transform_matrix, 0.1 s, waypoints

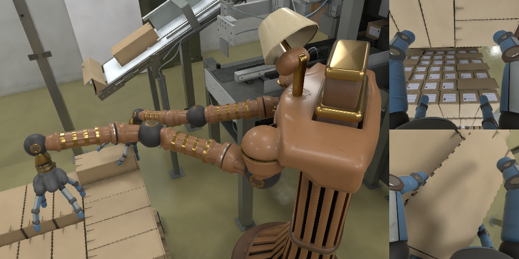R 1023 -2 776, 43 45 -79, 72 -70 0, 146, tips 0 -82 179, 116 0 177, 1 83 179, -135 1 167. L 790 574 1024, -16 17 -97, -4 -99 -16, 195, tips 0 110 179, 110 0 179, 0 -110 179, -110 0 179. Camera -127 1063 1968, 40 -71 -58, -89 -44 -9
right matrix: 0.549 0.716 0.430 1.023 0.561 -0.698 0.446 -0.002 0.619 -0.004 -0.785 0.776; gripper: 0.146; thumb: 0.000 -0.082 0.179; index: 0.116 0.000 0.177; middle: 0.001 0.083 0.179; ring: -0.135 0.001 0.167
left matrix: 0.985 -0.041 -0.165 0.790 -0.013 -0.986 0.167 0.574 -0.169 -0.162 -0.972 1.024; gripper: 0.195; thumb: 0.000 0.110 0.179; index: 0.110 0.000 0.179; middle: 0.000 -0.110 0.179; ring: -0.110 0.000 0.179

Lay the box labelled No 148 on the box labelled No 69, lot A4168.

right matrix: 0.544 0.717 0.436 1.019 0.559 -0.697 0.448 -0.003 0.625 0.000 -0.781 0.782; gripper: 0.147; thumb: 0.000 -0.084 0.179; index: 0.116 0.000 0.176; middle: 0.000 0.084 0.179; ring: -0.134 0.001 0.167
left matrix: 0.986 -0.042 -0.161 0.790 -0.016 -0.987 0.160 0.574 -0.165 -0.155 -0.974 1.024
